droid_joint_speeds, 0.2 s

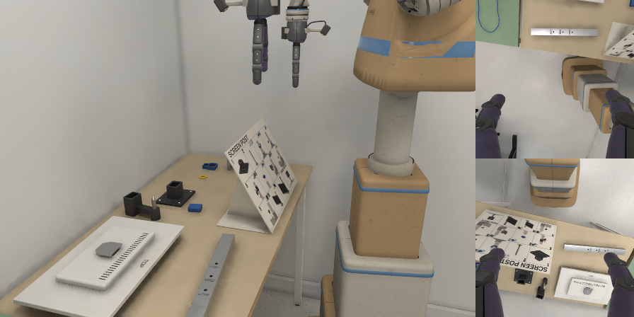R joints 110 -13 -91 92 -84 19 106, 281 13 1256, 0 0 -100, 0 100 0, 126, tips 0 -74 146, 0 74 147. L joints -26 146 27 114 -55 38 -117, 348 343 1326, 0 0 -100, 0 -100 0, 126, tips 0 75 146, 0 -74 147. Torso joints 761. Base. Camera 278 1132 1447, 14 -92 -36, -99 -14 -3

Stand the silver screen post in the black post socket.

[0.00, -0.02, -0.01, -0.04, 0.00, 0.01, -0.03, 0.00, 0.000, 0.000, 0.000, 0.000, 0.000, 0.000, -0.01, 0.00, -0.01, -0.03, 0.00, 0.00, -0.02, 0.00, 0.000, 0.000, 0.000, 0.000, 0.000, 0.000, 0.000, 0.087, 0.136, 0.26]
